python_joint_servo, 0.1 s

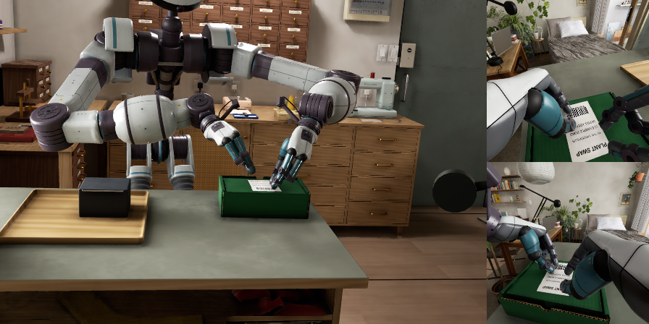R joints 88 27 -74 113 9 -72 107, 757 128 971, 38 51 -77, 93 -25 29, 4, tips 21 41 153, 24 75 155, 9 54 93. L joints 101 53 -79 94 82 -43 39, 832 182 952, -7 -47 -88, -99 16 0, 4, tips 22 -40 153, 24 -75 155, 9 -54 93. Torso joints 435. Base. Camera 2190 -320 1361, -93 28 -24, 27 96 6
right.servo_j([1.533, 0.470, -1.297, 1.978, 0.154, -1.262, 1.861])
right.gripper.move(0.004)
right.move_thumb(0.021, 0.041, 0.153)
right.move_index(0.024, 0.075, 0.155)
right.move_middle(0.009, 0.054, 0.093)
left.servo_j([1.764, 0.932, -1.376, 1.635, 1.430, -0.755, 0.683])
left.gripper.move(0.004)
left.move_thumb(0.022, -0.040, 0.153)
left.move_index(0.024, -0.075, 0.155)
left.move_middle(0.009, -0.054, 0.093)
torso.move(0.435)
base.move(0.000, 0.000, 0.000)

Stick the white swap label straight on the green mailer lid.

right.servo_j([1.534, 0.430, -1.371, 2.031, -0.019, -1.427, 1.867])
right.move_thumb(0.021, 0.041, 0.154)
right.move_index(0.023, 0.076, 0.155)
left.servo_j([1.759, 0.931, -1.380, 1.633, 1.424, -0.751, 0.685])
left.move_thumb(0.021, -0.040, 0.154)
left.move_index(0.024, -0.076, 0.155)
